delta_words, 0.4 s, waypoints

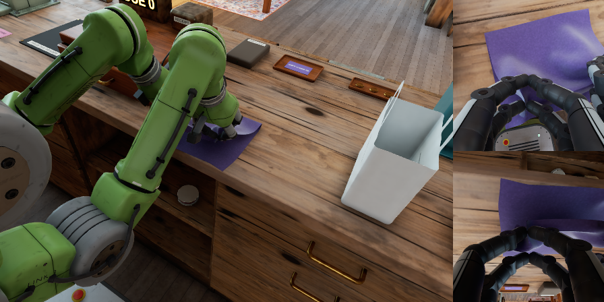R 16 441 503, 17 90 41, -92 0 39, 0, tips 18 -8 145, 18 7 145, -18 6 145, -18 -5 145. L -79 438 551, 33 88 36, 73 1 -68, 0, tips 18 5 147, 18 -6 148, -18 -11 146, -18 4 147. Camera 1414, 5 71 70, 100 -7 0

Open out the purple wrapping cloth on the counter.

R right 0 tipaway 0t500506497i500490496m500491496r500509496 L right 0t500489494i500517492m500514495r500486493
